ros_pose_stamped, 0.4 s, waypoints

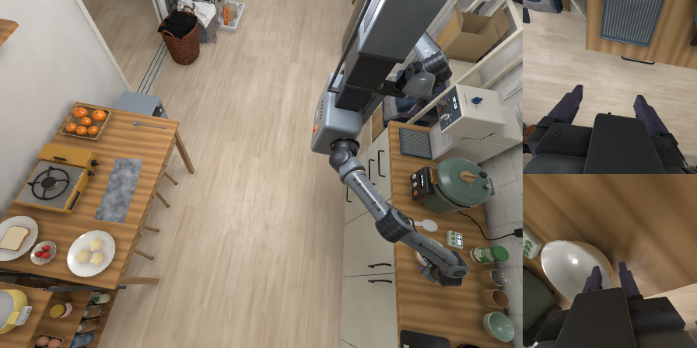R 531 -578 158, 20 30 -93, -52 -77 -37, 33. L 370 170 386, 0 0 -100, 0 -100 0, 94. Base. Camera -295 -820 1342, -1 41 -91, 98 19 7
right_pose: {position: {x: 0.5306, y: -0.5782, z: 0.1585}, orientation: {x: -0.939, y: 0.289, z: -0.054, w: 0.178}}
right_gripper: {position: 0.0333}
left_pose: {position: {x: 0.3700, y: 0.1701, z: 0.3858}, orientation: {x: 1.000, y: 0.000, z: 0.000, w: 0.000}}
left_gripper: {position: 0.0940}
base: {forward: 0.0000, left: 0.0000, turn_left: 0.000}

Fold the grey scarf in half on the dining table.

right_pose: {position: {x: 0.5284, y: -0.5827, z: 0.1697}, orientation: {x: -0.939, y: 0.289, z: -0.056, w: 0.177}}
right_gripper: {position: 0.0361}
left_pose: {position: {x: 0.3699, y: 0.1697, z: 0.3860}, orientation: {x: 1.000, y: 0.000, z: 0.000, w: 0.000}}
base: {forward: -0.0002, left: -0.0001, turn_left: -0.001}
